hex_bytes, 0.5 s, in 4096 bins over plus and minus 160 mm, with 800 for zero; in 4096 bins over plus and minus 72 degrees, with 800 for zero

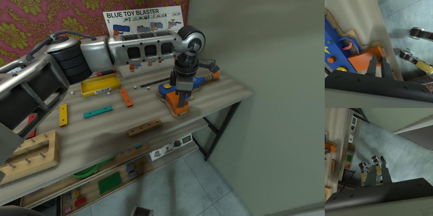R 322 94 138, 0 100 0, 89 0 -46, 15. L 69 326 358, 0 100 0, -15 0 -99, 14. Base. Head 12 45. Camera 382, 0 71 71, 100 0 0

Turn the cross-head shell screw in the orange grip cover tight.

800800800800800800DC48067EC8098008007F8DEF800800800800800
